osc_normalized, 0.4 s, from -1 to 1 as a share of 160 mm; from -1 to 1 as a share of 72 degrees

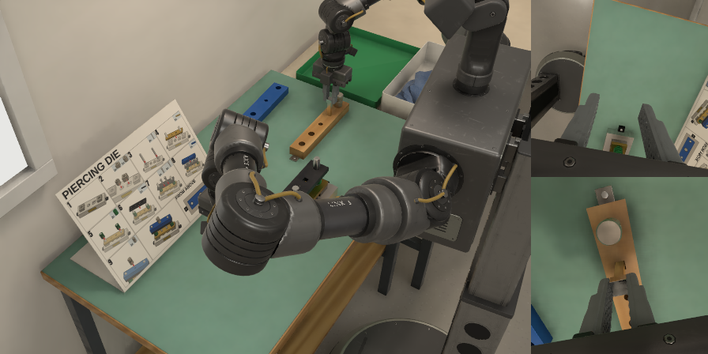R 484 -414 945, 0 0 -100, -99 13 0, 17. L 390 370 1156, 0 0 -100, 99 -13 0, 45. Base. Camera -41 1043 2119, 33 -63 -70, -89 -45 -2

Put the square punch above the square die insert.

[-0.031, 0.178, 0.460, 0.000, 0.000, 0.000, 0.84, 0.000, 0.000, 0.000, 0.000, 0.000, 0.000, 0.17, 0.000, 0.000, 0.000]
